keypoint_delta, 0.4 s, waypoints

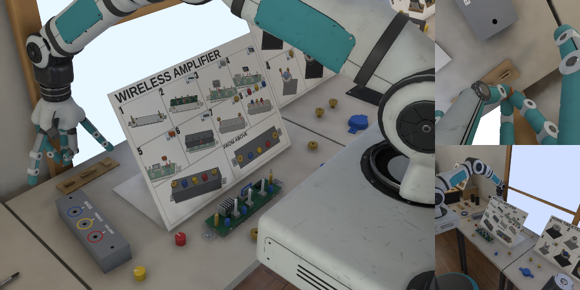R -336 624 824, -7 99 -7, -73 0 68, 3, tips 0 -8 146, 89 -29 145, 6 7 147, -6 8 147, -98 -32 141. Base. Camera 1505, 0 58 81, 100 0 0

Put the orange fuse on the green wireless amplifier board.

R504422495497500504504500498t500514491i500500500m492489492r508490493l499499499 B500500500
